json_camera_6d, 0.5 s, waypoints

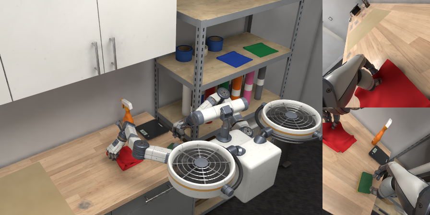R 103 177 2064, 0 83 56, -65 -42 63, 27, tips 15 26 124, 24 68 125, 6 68 125, -10 41 66, -21 39 60. L -279 300 2063, 1 83 56, 82 -32 47, 1, tips 15 -30 124, 19 -46 124, 6 -44 124, -10 -43 56, -22 -42 51. Camera 2326, 0 -83 -55
{"right": {"position": [0.103, 0.177, 2.064], "rotation": [-0.762, 0.362, -0.537, -0.647, -0.423, 0.634], "gripper": 0.027, "thumb": [0.015, 0.026, 0.124], "index": [0.024, 0.068, 0.125], "middle": [0.006, 0.068, 0.125], "ring": [-0.010, 0.041, 0.066], "little": [-0.021, 0.039, 0.060]}, "left": {"position": [-0.279, 0.300, 2.063], "rotation": [-0.571, -0.455, 0.684, 0.821, -0.321, 0.472], "gripper": 0.001, "thumb": [0.015, -0.030, 0.124], "index": [0.019, -0.046, 0.124], "middle": [0.006, -0.044, 0.124], "ring": [-0.010, -0.043, 0.056], "little": [-0.022, -0.042, 0.051]}}

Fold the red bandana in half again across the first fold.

{"right": {"position": [0.103, 0.177, 2.064], "rotation": [-0.762, 0.362, -0.537, -0.647, -0.423, 0.634], "gripper": 0.027, "thumb": [0.015, 0.025, 0.124], "index": [0.024, 0.068, 0.125], "middle": [0.007, 0.068, 0.125], "ring": [-0.010, 0.041, 0.065], "little": [-0.021, 0.039, 0.060]}, "left": {"position": [-0.282, 0.302, 2.061], "rotation": [-0.571, -0.456, 0.683, 0.821, -0.321, 0.472], "gripper": 0.030, "thumb": [0.015, -0.022, 0.124], "index": [0.023, -0.072, 0.126], "middle": [0.007, -0.070, 0.125], "ring": [-0.010, -0.041, 0.063], "little": [-0.021, -0.040, 0.058]}}
